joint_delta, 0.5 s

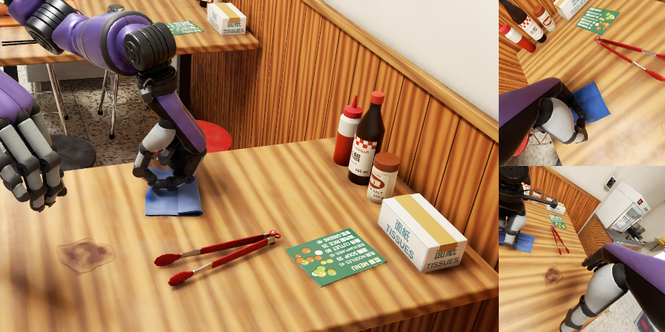R joints 65 24 -63 110 33 -99 66, 759 -87 216, 0 0 -100, 100 0 0, 168, tips 26 -18 216, 37 182 218, 7 183 219, -22 184 213, -49 181 180. L joints 51 15 -36 72 26 -102 65, 857 249 27, -34 -28 -90, -70 -57 44, 0, tips 23 -72 195, 32 -89 198, 12 -79 110, -18 -75 98, -39 -73 89. Torso joints 481. Camera 1494 -810 856, -30 80 -53, 91 40 8

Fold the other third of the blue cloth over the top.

R499500500499501501499500 L581478534289632501461500t509481492i504518490m500501501r500499500l501500500 T501
